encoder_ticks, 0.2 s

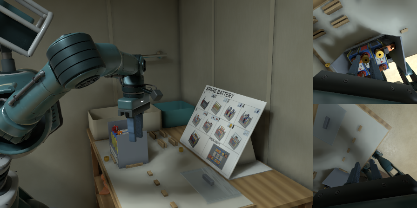R joints 138 50 -125 120 -61 81 104, 366 -209 1000, -2 1 -100, -71 -70 1, 28. L joints 105 35 -101 103 101 -86 -151, 445 127 929, -1 1 -100, -60 -80 0, 28. Torso joints 323. Base. Camera 158 -999 1289, 32 92 -23, 94 -34 -5
3623,2614,627,3417,1354,2965,3230,28,3238,2444,896,3216,3200,1074,335,28,323,0,0,2048

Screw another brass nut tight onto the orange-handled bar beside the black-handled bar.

3623,2614,627,3417,1353,2965,3230,28,3240,2442,895,3213,3204,1075,464,28,323,0,0,2048
